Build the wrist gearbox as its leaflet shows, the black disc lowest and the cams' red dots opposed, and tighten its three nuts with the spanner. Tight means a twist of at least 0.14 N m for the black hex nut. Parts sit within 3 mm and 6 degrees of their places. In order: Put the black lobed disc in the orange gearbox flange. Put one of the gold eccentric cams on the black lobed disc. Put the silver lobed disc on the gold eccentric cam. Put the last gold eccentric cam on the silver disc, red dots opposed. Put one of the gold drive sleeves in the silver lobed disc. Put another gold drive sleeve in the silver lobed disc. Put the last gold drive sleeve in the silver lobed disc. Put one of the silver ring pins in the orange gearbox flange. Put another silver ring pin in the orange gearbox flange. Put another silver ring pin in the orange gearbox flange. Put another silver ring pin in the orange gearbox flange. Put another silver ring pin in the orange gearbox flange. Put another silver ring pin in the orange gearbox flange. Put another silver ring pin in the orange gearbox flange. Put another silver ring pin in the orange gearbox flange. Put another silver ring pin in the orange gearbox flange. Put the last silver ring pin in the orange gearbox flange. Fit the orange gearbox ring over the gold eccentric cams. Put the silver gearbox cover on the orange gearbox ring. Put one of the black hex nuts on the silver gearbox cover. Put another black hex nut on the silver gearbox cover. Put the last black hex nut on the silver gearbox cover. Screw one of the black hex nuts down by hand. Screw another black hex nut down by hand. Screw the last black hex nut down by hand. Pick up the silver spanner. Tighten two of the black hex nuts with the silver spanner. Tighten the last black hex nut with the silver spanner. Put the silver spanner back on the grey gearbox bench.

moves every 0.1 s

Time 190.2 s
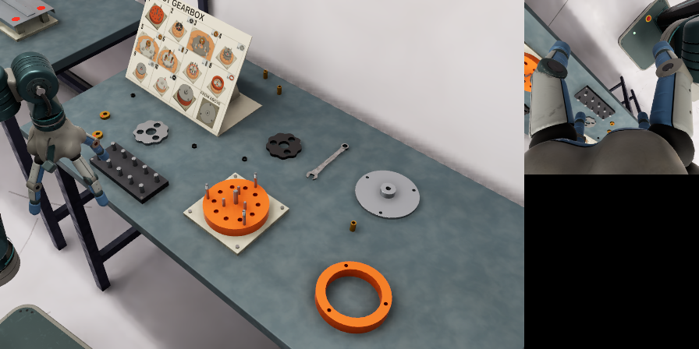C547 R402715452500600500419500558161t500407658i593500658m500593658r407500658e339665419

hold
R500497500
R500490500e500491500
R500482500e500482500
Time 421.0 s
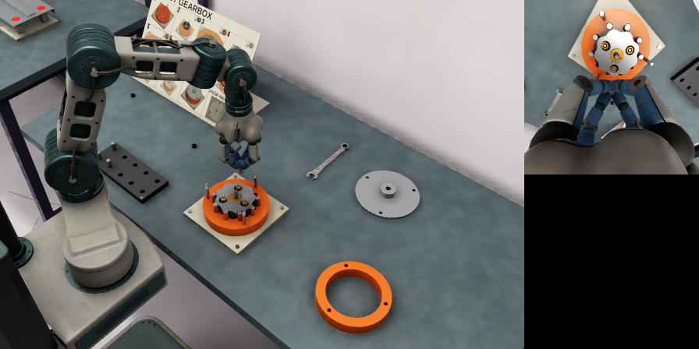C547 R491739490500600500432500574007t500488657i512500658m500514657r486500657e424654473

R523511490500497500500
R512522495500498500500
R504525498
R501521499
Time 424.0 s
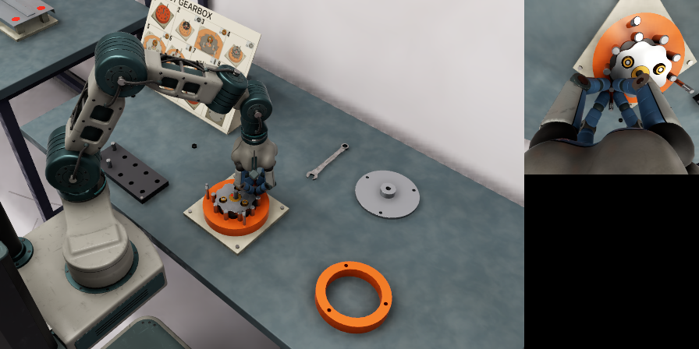C547 R498757487500600500430500571015t500483658i516500657m500517657r482500658e434659474

Ri503500500
R500498500
R500490500i503500501m500502501
R500479500t500496500i505500501m500503501r497500500
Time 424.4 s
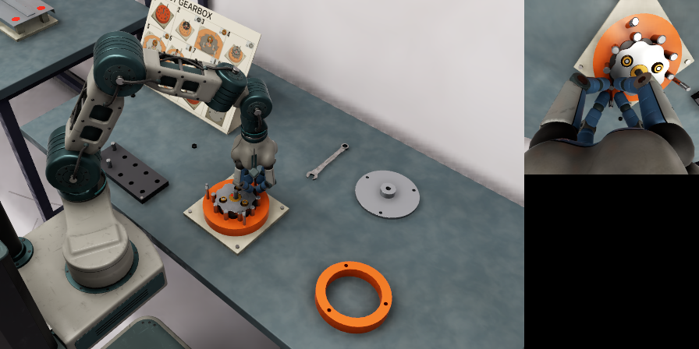C547 R498754487500600500430500571018t500483658i518500657m500520657r482500658e434659474

R497470501i504500500m500502500
R492468503500499500500r497500500
R480478506500496501500
R467492510500494501500t500499500r499500500
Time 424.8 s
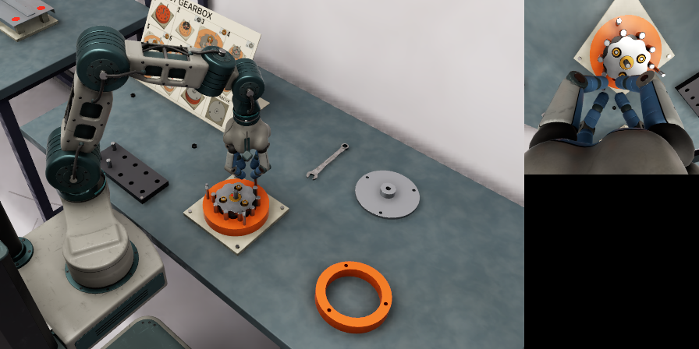C547 R492743489500600500427500568024t500479658i522500657m500521657r479500658e427655473

R454502515500492500500
R446506518500491500500
R442508518500491500500
R441509518500490501500
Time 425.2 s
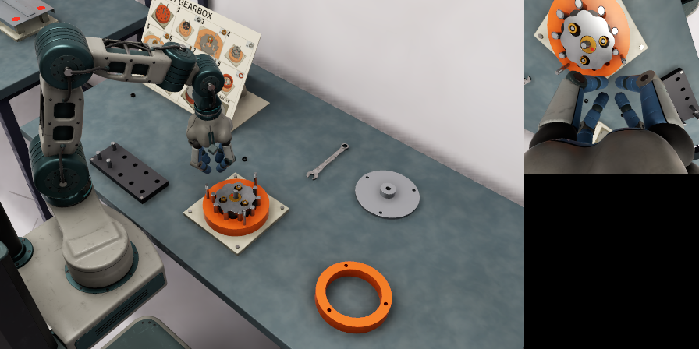C547 R469746496501600500419501558024t500478658i522500657m500521657r479500658e410652471

R441509518500490501500
R441509519500490501500
R441509519500490500500
R441508518500490500500
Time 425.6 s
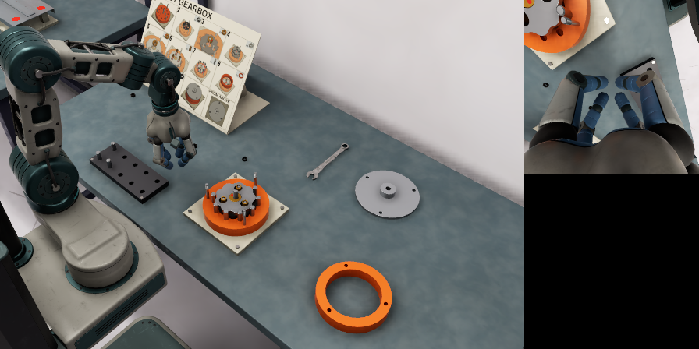C547 R447749503501600500412501547024t500478658i522500657m500521657r479500658e395650466

R441508518500490501500
R441509519500490501500
R441509519500490501500
R442508518500491501500
